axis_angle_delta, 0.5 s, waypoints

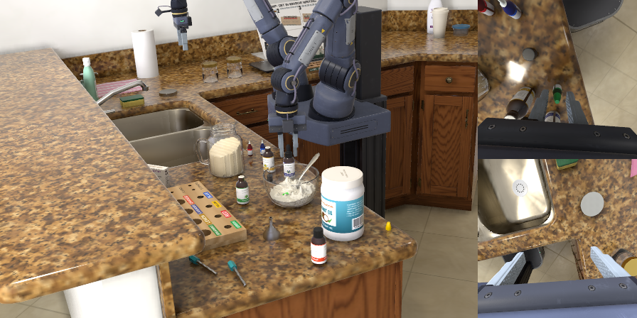R 357 -549 240, 0 0 -100, -17 -99 0, 110. L 353 373 50, 1 2 -100, -91 41 0, 29. Base. Camera 1149 1941 732, -35 -86 -37, -91 40 -7

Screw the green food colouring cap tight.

right position: 0.0 0.0 0.0
left position: 0.0 0.0 -0.1; rotation: -0.01 0.00 1.00 42.3
base: 0.0 0.0 0.0
